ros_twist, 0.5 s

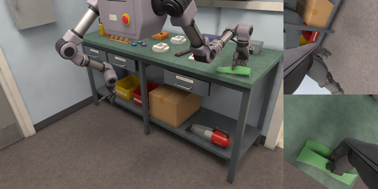R 500 -306 907, -65 -3 -76, 76 3 -65, 0, tips 16 39 124, 21 50 126, 5 49 126, -11 47 122, -28 49 109. L -17 328 695, -49 46 -74, -86 -11 51, 96, tips 15 12 123, 26 -105 124, 5 -106 125, -16 -106 122, -40 -102 103. Base. Camera -727 -780 1486, 59 62 -51, 69 -72 -8

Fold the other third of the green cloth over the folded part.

right_twist: {linear: {x: 0.003, y: -0.001, z: -0.002}, angular: {x: 0.00, y: 0.00, z: 0.00}}
right_gripper: {position: 0.000}
right_thumb: {thumb_x: 0.000, thumb_y: 0.000, thumb_z: 0.000}
right_index: {index_x: 0.000, index_y: 0.000, index_z: 0.000}
right_middle: {middle_x: 0.000, middle_y: 0.000, middle_z: 0.000}
right_ring: {ring_x: 0.000, ring_y: 0.000, ring_z: 0.000}
right_little: {little_x: 0.000, little_y: 0.000, little_z: 0.000}
left_twist: {linear: {x: 0.000, y: 0.000, z: 0.000}, angular: {x: 0.00, y: 0.00, z: 0.00}}
left_gripper: {position: 0.096}
left_thumb: {thumb_x: 0.000, thumb_y: 0.000, thumb_z: 0.000}
left_index: {index_x: 0.000, index_y: 0.000, index_z: 0.000}
left_middle: {middle_x: 0.000, middle_y: 0.000, middle_z: 0.000}
left_ring: {ring_x: 0.000, ring_y: 0.000, ring_z: 0.000}
left_little: {little_x: 0.000, little_y: 0.000, little_z: 0.000}
cmd_vel: {linear: {x: 0.000, y: 0.000}, angular: {z: 0.000}}
